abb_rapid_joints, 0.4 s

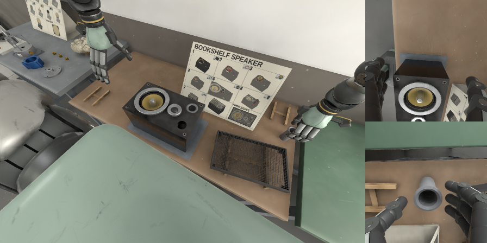R joints 111 30 -126 85 -66 20 -43, 601 -237 80, 0 0 -100, -99 -11 0, 62, tips 0 -40 145, 23 39 147, 0 39 146, -23 39 147. L joints 8 132 -10 117 -69 37 -59, 362 494 263, -1 0 -100, 100 6 -1, 126, tips 0 76 145, 23 -74 147, 0 -74 147, -23 -74 146. Torso joints 658. Base. Camera 113 37 590, 45 27 -85, 52 -85 0
T_ROB_R: MoveAbsJ [110.6,29.9,-126.5,85.1,-65.7,19.9,-42.8], vmax, fine, tool0;
T_ROB_R: g_MoveTo 62.1;
T_ROB_R: Set_thumb [0.0,-40.5,145.1];
T_ROB_R: Set_index [23.0,38.7,146.5];
T_ROB_R: Set_middle [0.0,39.4,146.4];
T_ROB_R: Set_ring [-23.0,38.5,146.7];
T_ROB_L: MoveAbsJ [8.0,132.2,-9.9,117.4,-68.8,36.8,-59.0], vmax, fine, tool0;
T_ROB_L: g_MoveTo 126.1;
T_ROB_L: Set_thumb [0.0,76.2,144.7];
T_ROB_L: Set_index [23.0,-73.9,147.0];
T_ROB_L: Set_middle [0.0,-74.4,146.8];
T_ROB_L: Set_ring [-23.0,-74.1,146.4];
Set_torso [658.0];
Set_base [0.0,0.0,0.0];

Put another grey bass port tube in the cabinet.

T_ROB_R: MoveAbsJ [110.6,30.1,-126.5,85.1,-65.7,19.8,-43.0], vmax, fine, tool0;
T_ROB_R: g_MoveTo 36.3;
T_ROB_R: Set_thumb [0.0,-26.0,145.1];
T_ROB_R: Set_index [23.0,23.8,146.5];
T_ROB_R: Set_middle [0.0,24.5,146.4];
T_ROB_R: Set_ring [-23.0,23.6,146.7];
T_ROB_L: Set_thumb [0.0,76.1,144.7];
T_ROB_L: Set_index [23.0,-74.5,147.0];
T_ROB_L: Set_middle [0.0,-74.3,146.9];
T_ROB_L: Set_ring [-23.0,-74.2,146.2];
Set_base [0.1,0.1,0.0];
